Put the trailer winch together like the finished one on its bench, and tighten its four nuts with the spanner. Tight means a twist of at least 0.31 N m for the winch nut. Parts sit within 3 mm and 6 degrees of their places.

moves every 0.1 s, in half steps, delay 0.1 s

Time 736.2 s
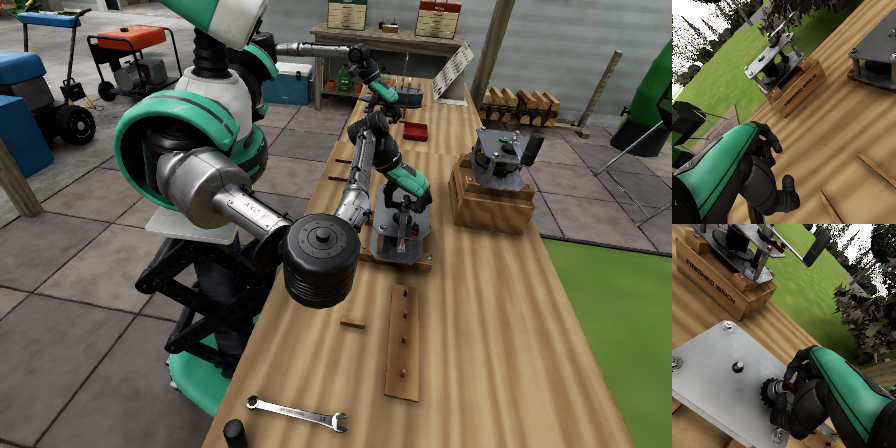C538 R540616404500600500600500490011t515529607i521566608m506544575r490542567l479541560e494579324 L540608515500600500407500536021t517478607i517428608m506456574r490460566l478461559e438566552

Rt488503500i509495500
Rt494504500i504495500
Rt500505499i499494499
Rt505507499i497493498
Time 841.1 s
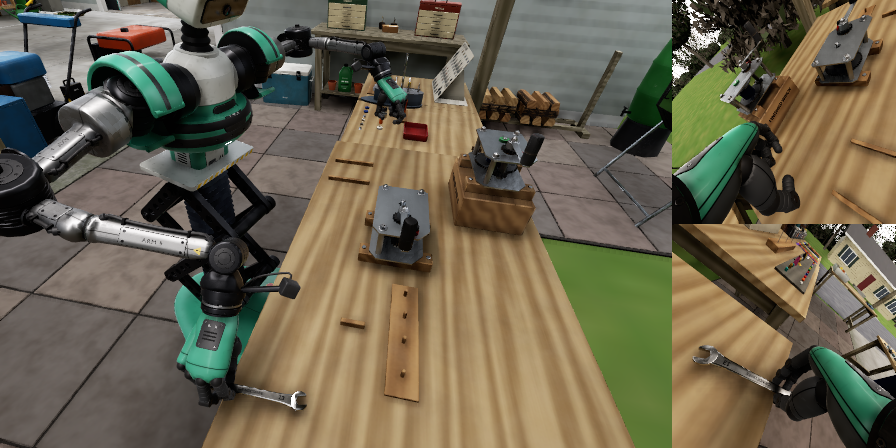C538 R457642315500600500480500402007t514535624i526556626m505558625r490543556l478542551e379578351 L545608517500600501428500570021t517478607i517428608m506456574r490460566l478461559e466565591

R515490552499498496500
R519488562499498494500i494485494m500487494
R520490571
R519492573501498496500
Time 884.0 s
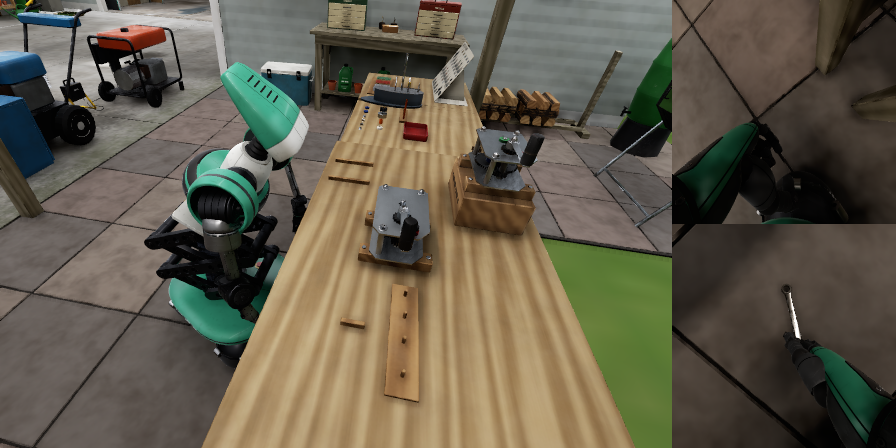C538 R471845448517569571502572430028t555604574i526641601m504653601r483645597l460623585e427718428 L465797581487576437485435425021t517478607i517428608m506456574r490460566l478461559e436670621

R500498500m500499502
R502496502
Rm500500501
hold
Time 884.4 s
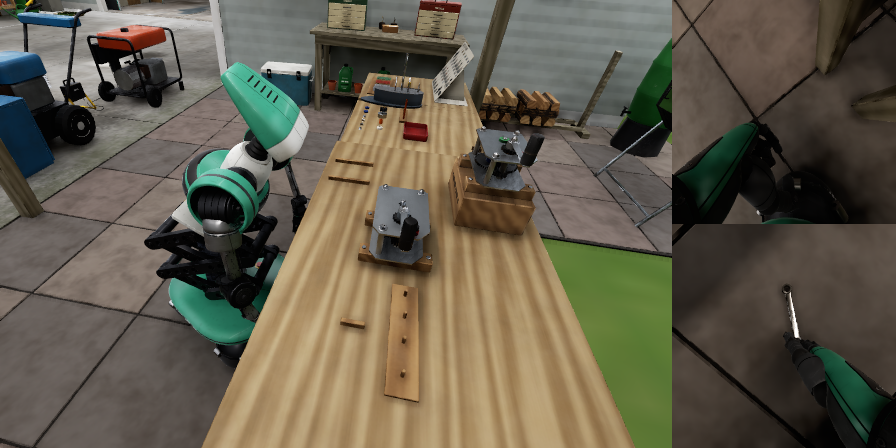C538 R471845448517569571502571430028t555604574i526641601m504653602r483645597l460623585e427718428 L465797580487576437485435425021t517478607i517428608m506456574r490460566l478461559e436670621

Rm500500499
hold
hold
R500496502502500500500
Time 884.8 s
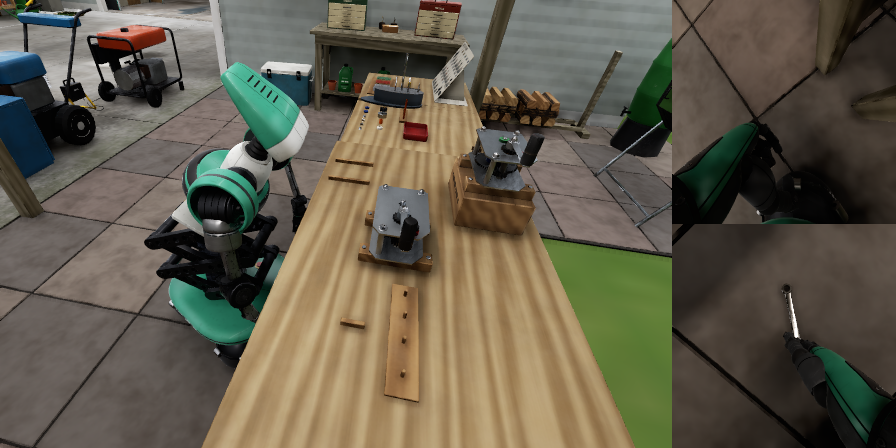C538 R471845448517569571502572430028t555604574i526641600m504653602r483645597l460623585e427718428 L465797581487576437485435425021t517478607i517428608m506456574r490460566l478461559e436670621

R501492504
R501492508
R500494510
R502498509
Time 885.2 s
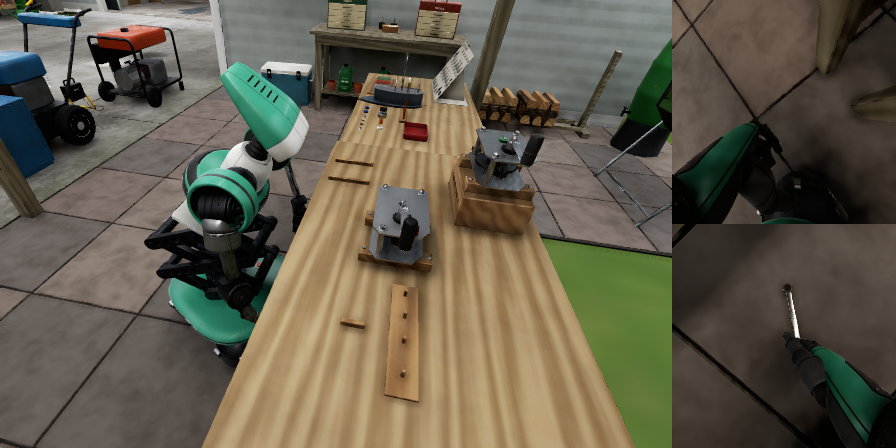C538 R471844449517568571502572431028t555604574i526641600m504653601r483645597l460623585e425718427 L465797581487576437485435425021t517478607i517428608m506456574r490460566l478461559e436670621

R501502504
hold
hold
Rm500499501
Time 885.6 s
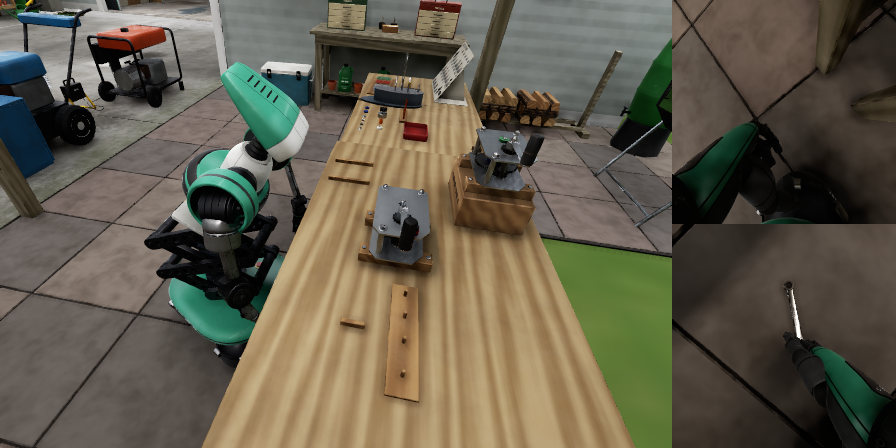C538 R471844450517568571502572431028t555604574i526641600m504653601r483645597l460623585e426718428 L465797581487576437485435425021t517478607i517428608m506456574r490460566l478461559e436670621

Rm500500501
hold
hold
R500502500m500501499
hold
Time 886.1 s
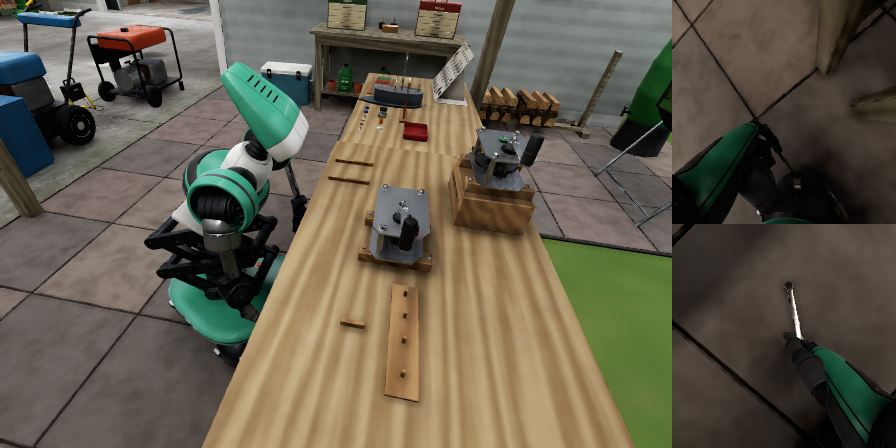C538 R471844450517568571502572431028t555604574i526641600m504653602r483645597l460623585e426718428 L465797581487576437485435425021t517478607i517428608m506456574r490460566l478461559e436670621

R500500500m500501498
hold
hold
R500500500500500500500m501500500
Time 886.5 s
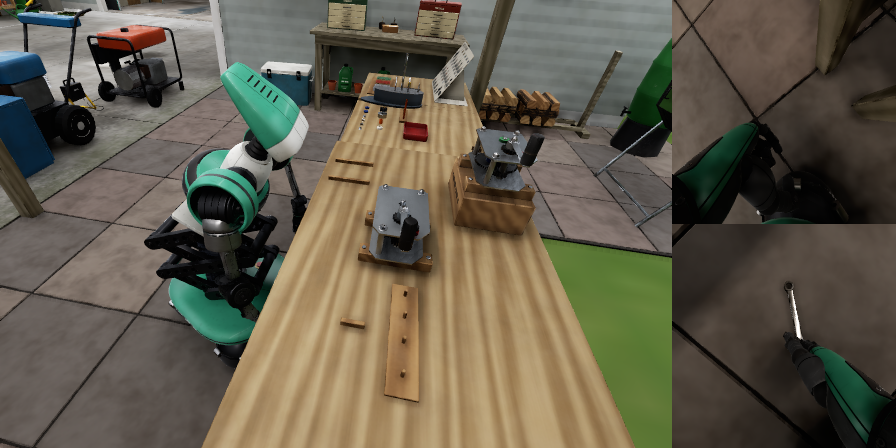C538 R471845450517568571502572430028t555604574i526641600m504654601r483645597l460623585e426718428 L465797581487576437485435425021t517478607i517428608m506456574r490460566l478461559e436670621

hold
hold
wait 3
R500500502m500499501
hold
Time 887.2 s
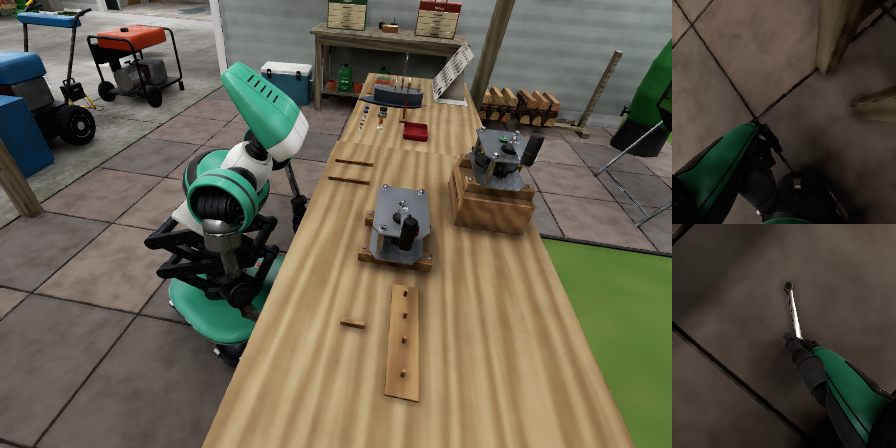C538 R472845450517569571501572430028t555604574i526641600m504654601r483645597l460623585e426718428 L465797581487576437485435425021t517478607i517428608m506456574r490460566l478461559e436670621

hold
hold
B496501500
B485503500
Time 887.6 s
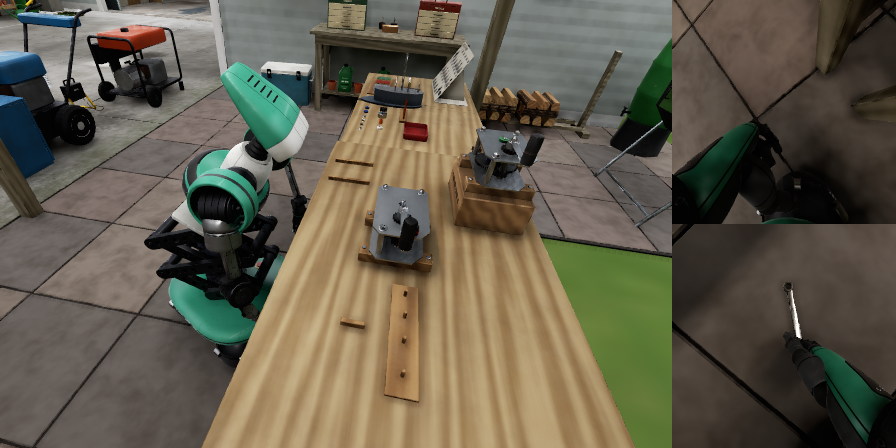C538 R471845450517569570501571430028t555604574i526641600m504653602r483645597l460623585e426718429 L465797581487576437485435425021t517478607i517428608m506456574r490460566l478461559e436670621

B470506500
B461509500
B461509500
B472506500
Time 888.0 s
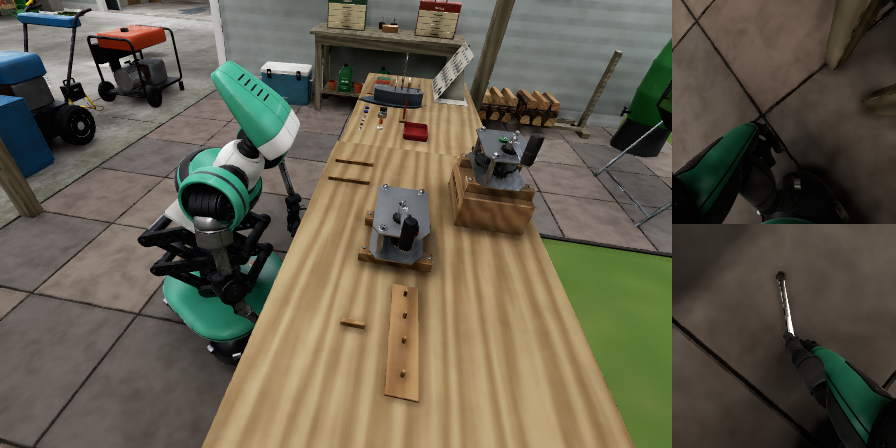C538 R462845454517569571502572430028t555604574i526641600m504653602r483645597l460623585e417718433 L455797585487576437485436425021t517478607i517428608m506456574r490460566l478461559e426670625

Rm500501500
hold
hold
Rm500501499
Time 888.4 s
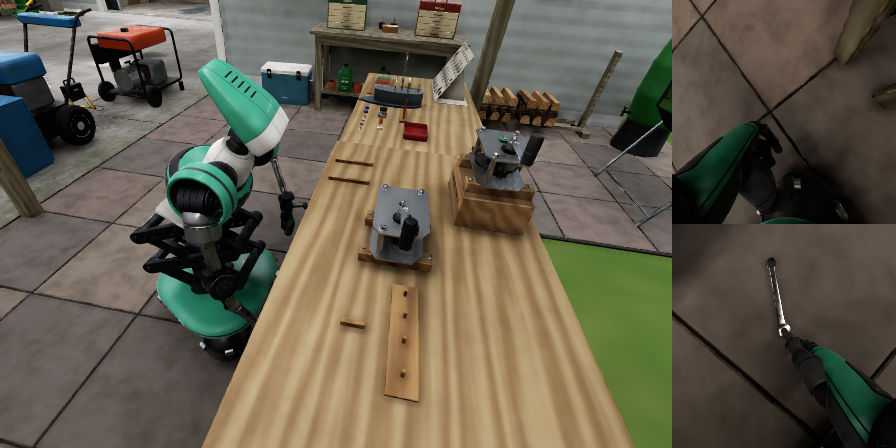C538 R455845457517568571501572430029t555604574i526641600m504654602r483645597l460623585e410718435 L449797587487576437485436425021t517478607i517428608m506456574r490460566l478461559e420670628

Rm500501498
R498500500
hold
Rm500501498
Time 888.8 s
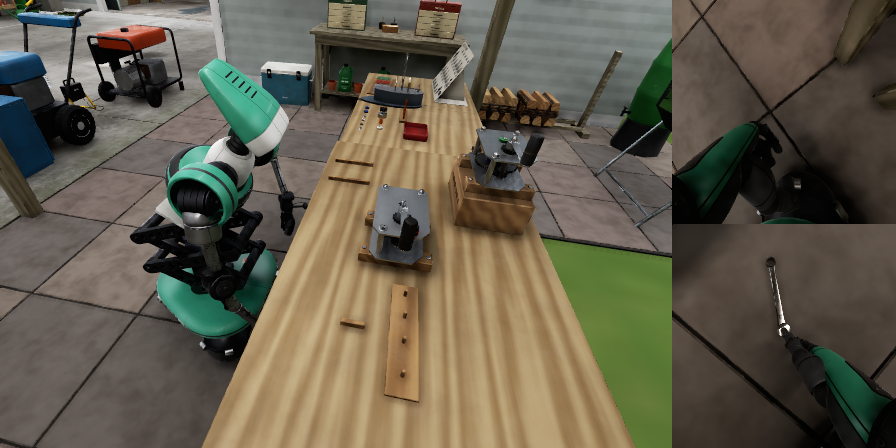C538 R455845457517568571502572430028t555604574i526641600m504653603r483645597l460623585e410718435 L448797588487576437485435425021t517478607i517428608m506456574r490460566l478461559e420670628

Rm500501498
Ri500500499m500502497
hold
R502498500m500503496 L498500502498500500500
R504496501i501504495 L497500504496500501500
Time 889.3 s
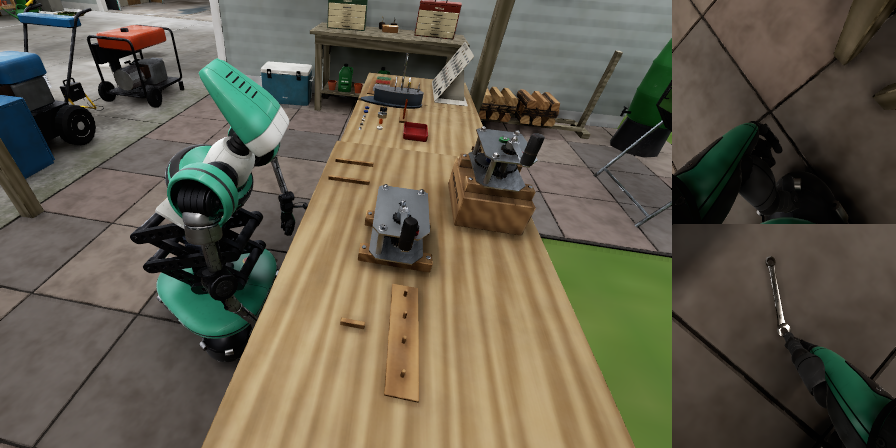C538 R455845457517568571502572430026t555604574i526639602m504651606r483645597l460623585e410718435 L449797587487576437485435425021t517478607i517428608m506456574r490460566l478461559e420670628

R506494501 L491500506491500502500
R508492501502500500500 L488500510485500503500
R512488502 L483500513481500505500
R512486502502500500500i500503496 L483498515479500504500
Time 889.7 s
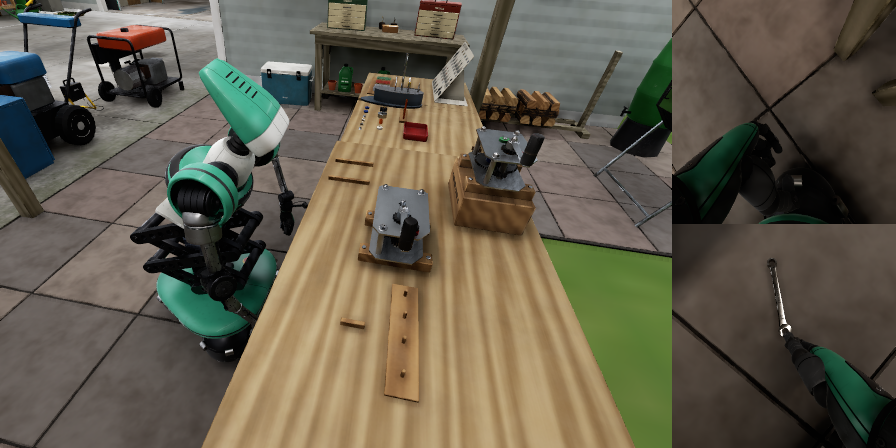C538 R456844457517568571501572431026t555604574i527640601m504651606r483645597l460623585e410718435 L447797588486572432486431429021t517478607i517428608m506456574r490460566l478461559e423669628

R511484504502500500500 L483498517479500504500
R511486504502500500500 L486498520483500505500
R512488502502502500500 L489500518485500503500
R512488502 L487500514483500503500
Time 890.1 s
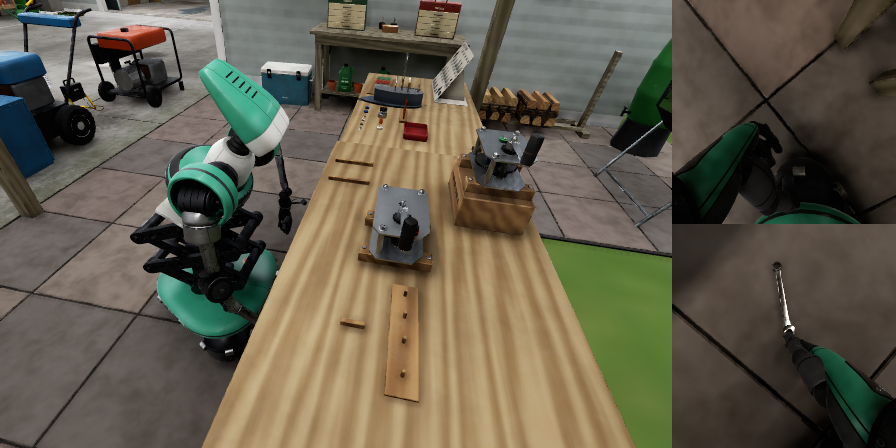C538 R459841458517567572501573432027t555604574i526640601m504651606r483645597l460623585e408718432 L444797592484562423489421439021t517478607i517428608m506456574r490460566l478461559e430666629

R512488502504500501500 L486500512481500503500
R510488502 L486500512481500503500
R510490502 L488498510483500503500
R506492503 L491498506487500502500
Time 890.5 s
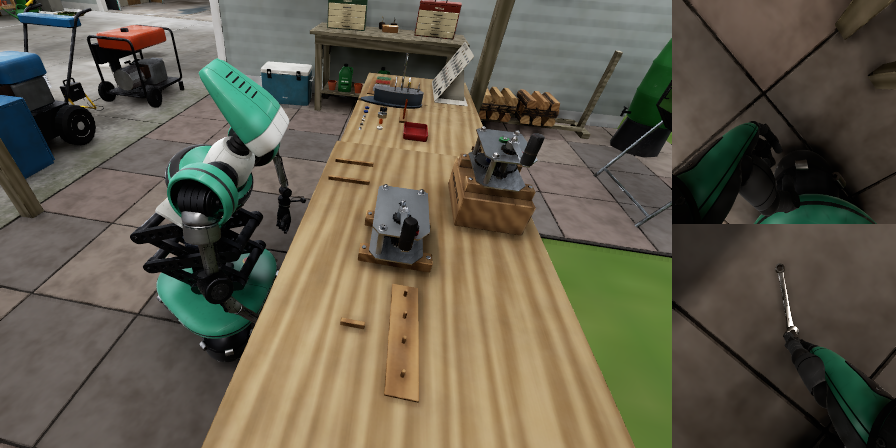C538 R461839459517566573500574433027t555604574i526640601m504651606r483645597l460623585e408717431 L440796594483550415491413451021t517478607i517428608m506456574r490460566l478461559e421670628

R504496501 L495498503
R502498500 L498500502498500500500
hold
hold
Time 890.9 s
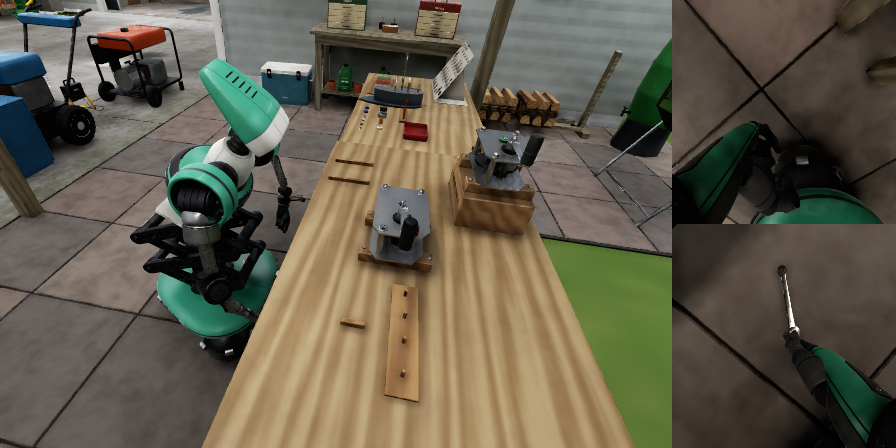C538 R462838459517566573500574433027t555604574i526641601m504651606r483645597l460623585e408717430 L440796595483546413491411454021t517478607i517428608m506456574r490460566l478461559e420671628

hold
B501499500
B507495500
B516489500
R500502500502500500500 B524482500
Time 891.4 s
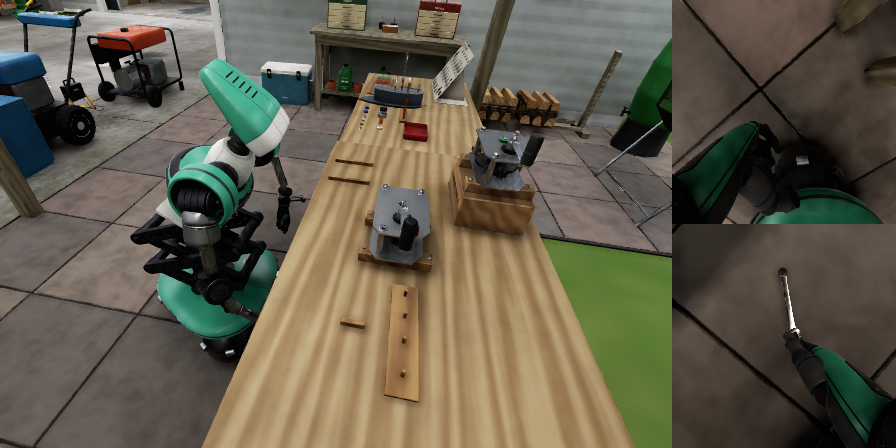C538 R465837456517566573501574433027t555604574i526641601m504651606r483645597l460623585e410717428 L442796593483546413491411455021t517478607i517428608m506456574r490460566l478461559e422671625

B531477500
B536474500
B540472500
B541471500
